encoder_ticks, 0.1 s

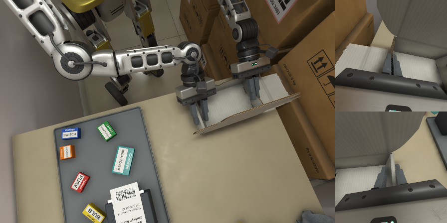R joints 48 8 -75 72 -2 -82 83, 574 -72 51, 70 -32 -64, -32 -94 11, 24. L joints 31 18 -36 69 32 -27 -1, 639 121 44, 79 -36 -50, -41 -91 0, 3. Torso joints 466. Base. Camera 607 -250 642, -20 19 -96, 67 74 1
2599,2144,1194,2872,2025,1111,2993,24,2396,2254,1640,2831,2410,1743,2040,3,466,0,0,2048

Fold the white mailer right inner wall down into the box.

2600,2146,1183,2859,2037,1118,2957,14,2403,2260,1629,2826,2434,1744,2029,0,466,0,0,2048
